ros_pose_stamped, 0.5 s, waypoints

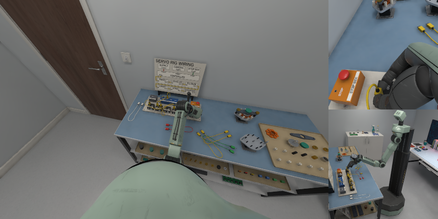R 650 -323 86, 67 -11 -74, -43 -86 -27, 2, tips 20 42 148, 21 72 150, 9 54 76, -14 51 67. Base. Head -8 50. Camera 107 -11 777, 64 -9 -76, -13 -99 0
pose: {position: {x: 0.6500, y: -0.3233, z: 0.0860}, orientation: {x: -0.895, y: 0.258, z: -0.360, w: 0.045}}
gripper: {position: 0.0020}
thumb: {thumb_x: 0.0195, thumb_y: 0.0418, thumb_z: 0.1482}
index: {index_x: 0.0212, index_y: 0.0719, index_z: 0.1500}
middle: {middle_x: 0.0085, middle_y: 0.0538, middle_z: 0.0757}
ring: {ring_x: -0.0138, ring_y: 0.0514, ring_z: 0.0672}
base: {forward: 0.0000, left: 0.0000, turn_left: 0.000}
head: {pan: -0.133, tilt: 0.869}

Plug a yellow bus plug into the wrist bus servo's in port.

pose: {position: {x: 0.6508, y: -0.3287, z: 0.0799}, orientation: {x: -0.894, y: 0.262, z: -0.360, w: 0.049}}
gripper: {position: 0.0000}
thumb: {thumb_x: 0.0206, thumb_y: 0.0478, thumb_z: 0.1461}
index: {index_x: 0.0227, index_y: 0.0649, index_z: 0.1470}
middle: {middle_x: 0.0085, middle_y: 0.0539, middle_z: 0.0758}
ring: {ring_x: -0.0141, ring_y: 0.0506, ring_z: 0.0678}
head: {pan: -0.131, tilt: 0.869}
